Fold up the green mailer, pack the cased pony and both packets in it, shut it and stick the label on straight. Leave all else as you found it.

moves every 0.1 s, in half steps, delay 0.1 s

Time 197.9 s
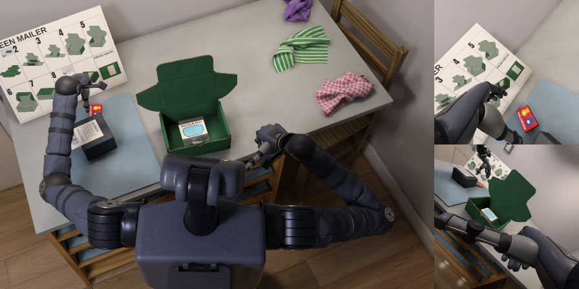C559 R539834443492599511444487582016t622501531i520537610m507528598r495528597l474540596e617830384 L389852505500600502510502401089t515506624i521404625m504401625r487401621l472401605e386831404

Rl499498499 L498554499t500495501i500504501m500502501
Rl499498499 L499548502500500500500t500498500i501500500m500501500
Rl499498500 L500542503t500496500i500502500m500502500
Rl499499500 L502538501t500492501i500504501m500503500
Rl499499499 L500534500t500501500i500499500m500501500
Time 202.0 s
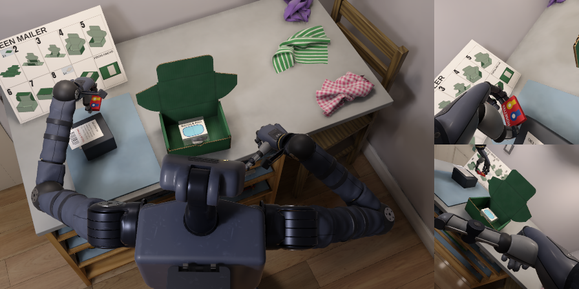C559 R538834443492599511444487582016t622501531i520537610m507528598r495528597l474540596e617830385 L397844493500600502492502400054t515490625i521422625m504422626r487429621l473426609e381831399

Rl499499500 L558506410498540499500
Rl499499500 L558504413498540499500
Rl499499499 L557502415498540499500
Rl499498499 L554502418498540499500e487504453
Rl499498499 L558504426498538499500
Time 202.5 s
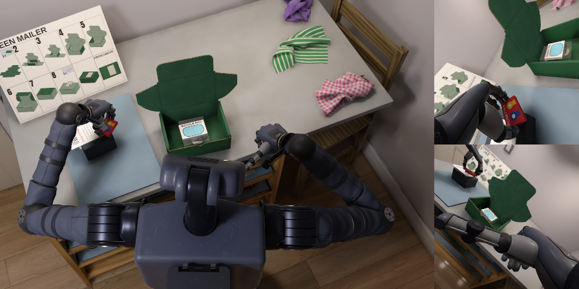C559 R538834443492599511444487582016t622501531i520537610m507528598r495528597l474540596e617830385 L410845471500600502460502408054t515490625i521422625m504422626r487429621l473426609e374832382

Rl499498500 L571504439498538499500
Rl499499500 L584502463498538499500
Rl499499499 L596502496498538499500
Rl500499499 L601502526498536499500
L601502541500532500500
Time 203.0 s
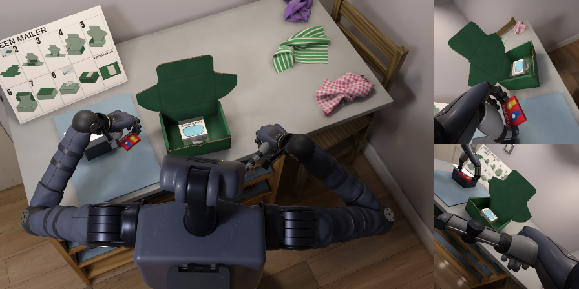C559 R538834443492599511444487582016t622501531i520537610m507528598r495528597l474540596e617830385 L433845460501600502429502430054t515490625i521422625m504422626r487429621l473426609e376835383

Rl499498500 L600504546500530500500e569518590
Rl499499500 L598504547500530500500e575514585
Rl499499500 L598504547501530498500
Rl499499499 L601502547501530498500
Rl499498499 L603502548501528498500
